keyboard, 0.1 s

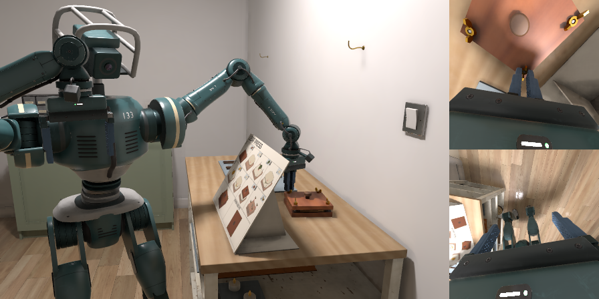R -304 182 729, 0 100 0, -85 0 -53, 110. L 247 449 1277, 0 100 0, -87 0 -49, 11. Base. Camera 516, 0 23 97, 100 0 0

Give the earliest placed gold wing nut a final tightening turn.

L> x11
